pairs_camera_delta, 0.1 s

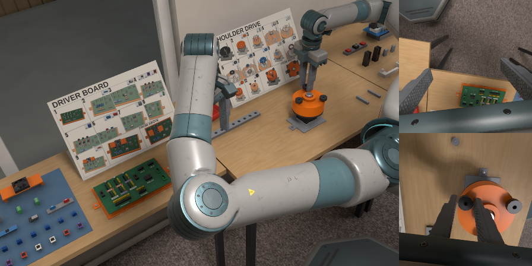R 408 -184 1530, 7 74 67, 49 56 -67, 32. L 22 18 1014, 8 74 66, -63 55 -55, 128. Base. Camera 1046, -8 -74 -66

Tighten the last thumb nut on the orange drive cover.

R: position x=+2 y=+1 z=+0 rotation rx=-2.6 ry=-28.2 rz=-26.1 grip=+1 | L: position x=+0 y=+0 z=+0 | base forward=+0 left=+0 turn_left=+0.0
